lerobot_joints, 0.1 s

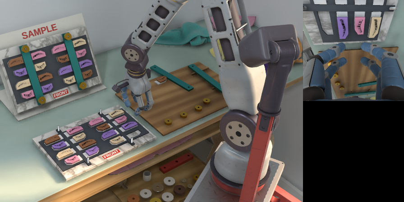R joints 10 19 131 -20 27 32, 695 -109 78, 5 -16 -99, 91 -40 11, 32, tips 19 -24 147, 18 24 147, -18 24 146, -18 -24 146. Torso joints 383. Base. Camera 94 1056 1051, 34 -73 -59, -89 -46 5
{"j1.pos": 9.8, "j2.pos": 18.8, "j3.pos": 131.4, "j4.pos": -19.9, "j5.pos": 26.8, "j6.pos": 31.7, "grip.pos": 25, "thumb_x.pos": 18.8, "thumb_y.pos": -24.0, "thumb_z.pos": 146.9, "index_x.pos": 18.4, "index_y.pos": 23.7, "index_z.pos": 146.5, "middle_x.pos": -18.4, "middle_y.pos": 23.5, "middle_z.pos": 146.3, "ring_x.pos": -18.4, "ring_y.pos": -24.3, "ring_z.pos": 146.2, "t1.pos": 383.1, "forward.pos": 0.0, "left.pos": 0.0, "turn_left.pos": 0.0}

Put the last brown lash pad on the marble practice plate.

{"j1.pos": 16.8, "j2.pos": 20.4, "j3.pos": 126.6, "j4.pos": -20.4, "j5.pos": 30.7, "j6.pos": 23.7, "grip.pos": 25, "thumb_x.pos": 18.8, "thumb_y.pos": -24.0, "thumb_z.pos": 146.8, "index_x.pos": 18.4, "index_y.pos": 23.6, "index_z.pos": 146.5, "middle_x.pos": -18.4, "middle_y.pos": 22.8, "middle_z.pos": 146.3, "ring_x.pos": -18.4, "ring_y.pos": -24.4, "ring_z.pos": 146.1, "t1.pos": 383.1, "forward.pos": 0.1, "left.pos": 0.2, "turn_left.pos": 0.0}
